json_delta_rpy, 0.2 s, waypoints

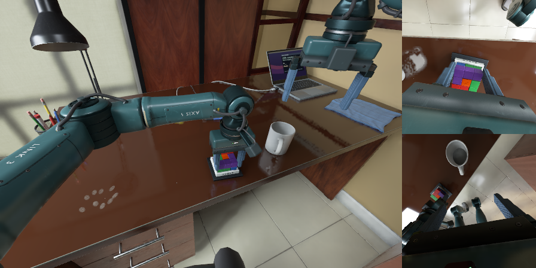R 498 -195 263, -1 0 -100, -19 -98 0, 110. L 471 -22 50, 1 0 -100, -33 95 0, 60. Base. Camera 115 12 443, 78 11 -62, 14 -99 0

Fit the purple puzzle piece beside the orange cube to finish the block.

{"right": {"position": {"x": -0.1, "y": -0.1, "z": -0.2}, "rotation": {"roll": 0.0, "pitch": 0.0, "yaw": 0.4}}, "left": {"position": {"x": 0.0, "y": 0.0, "z": -0.2}, "rotation": {"roll": -0.1, "pitch": 0.5, "yaw": 0.1}, "grip": 0.46}, "base": {"forward": 0.2, "left": 0.3, "turn_left": 0.0}}
